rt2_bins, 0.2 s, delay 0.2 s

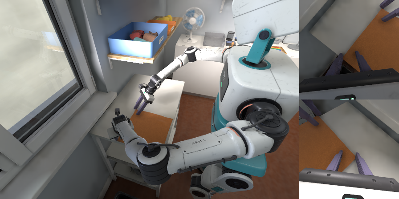R 598 -69 804, 42 36 -83, 65 -76 0, 50. L 604 158 803, 29 -28 -92, -70 -71 0, 49. Base. Camera 254 578 1545, 27 -70 -66, -94 -34 -2

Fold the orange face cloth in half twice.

0 128 128 128 128 128 128 155 128 128 128 128 128 128 157 128 128 128
